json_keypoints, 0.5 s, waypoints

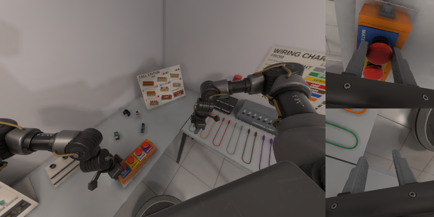R 450 -338 872, 1 0 -100, -94 34 -1, 40. L 365 127 839, 12 -18 -98, 84 54 0, 38. Base. Camera 127 -24 1459, 67 -20 -71, -29 -96 0
{"right": {"points": [449.5, -338.3, 991.6, 478.6, -348.2, 871.7, 421.9, -327.8, 871.4]}, "left": {"points": [350.8, 147.9, 956.6, 389.2, 142.4, 839.4, 340.5, 111.1, 839.2]}, "base": [0.0, 0.0, 0.000]}

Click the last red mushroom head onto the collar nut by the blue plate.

{"right": {"points": [450.2, -338.1, 991.7, 479.2, -348.1, 871.8, 422.6, -327.7, 871.5]}, "left": {"points": [351.4, 147.7, 950.2, 373.4, 132.1, 832.9, 356.6, 121.3, 832.8]}}
